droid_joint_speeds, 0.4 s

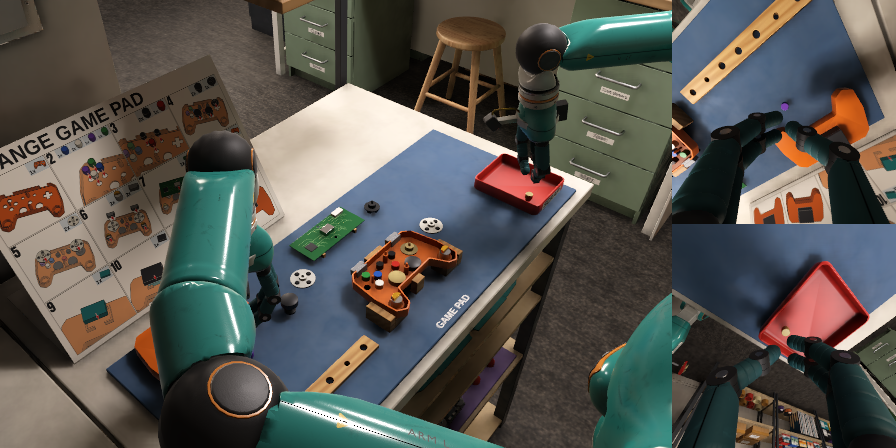R joints 119 96 -84 116 -77 98 -86, 426 -360 85, -9 -16 -98, 67 -74 6, 7, tips 0 -12 145, 12 11 146, -12 11 146. L joints 127 63 -87 84 -73 90 97, 574 190 105, 0 0 -100, 65 76 0, 2, tips 0 10 145, 12 -9 147, -12 -9 147. Torso joints 379. Base. Camera 147 525 720, 47 -58 -66, -78 -63 0

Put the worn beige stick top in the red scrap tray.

[0.06, -0.42, 0.19, 0.04, 0.10, -0.08, 0.41, 0.95, 0.000, 0.000, 0.000, 0.000, 0.000, 0.000, 0.000, 0.000, 0.000, 0.00, 0.00, 0.00, 0.00, 0.00, 0.00, 0.00, 0.98, 0.000, 0.000, 0.000, 0.000, 0.000, 0.000, 0.000, 0.000, 0.000, 0.000, 0.000, 0.000, 0.000]
